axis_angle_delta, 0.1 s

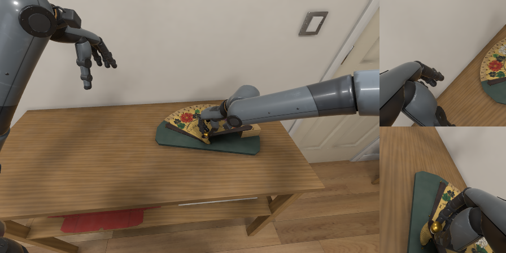R 590 8 77, 0 0 -100, 48 88 0, 6, tips 15 35 123, 25 61 125, 6 53 122, -14 43 57. L 516 320 345, 0 0 -100, -100 0 0, 96, tips 17 13 122, 29 -106 123, 6 -107 125, -18 -107 121. Base. Head 8 45. Camera 130 13 566, 70 10 -71, 14 -99 0

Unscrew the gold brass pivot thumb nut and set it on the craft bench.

right position: -0.2 -0.1 0.0; rotation: 0.00 0.00 1.00 9.5; gripper: 0.0; thumb: 0.2 0.3 0.0; index: -0.1 -0.8 -0.2; middle: 0.0 0.3 0.2; ring: 0.0 0.0 0.0
left position: 0.0 -0.1 0.0; rotation: 0.88 -0.32 -0.35 0.1
base: 0.0 0.0 0.0
